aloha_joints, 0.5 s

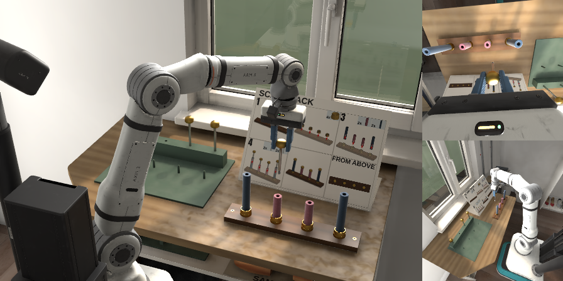R joints 39 14 88 0 78 -38, 454 -315 236, 0 1 -100, 1 100 1, 29. Torso joints 331. Base. Camera -860 -609 1038, 81 31 -51, 35 -94 -1
[0.678, 0.250, 1.530, 0.006, 1.365, -0.669, 0.26, 0.331, 0.000, 0.000, 0.000]

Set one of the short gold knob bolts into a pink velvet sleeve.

[0.861, 0.322, 1.463, 0.001, 1.358, -0.851, 0.00, 0.331, 0.000, 0.000, 0.000]
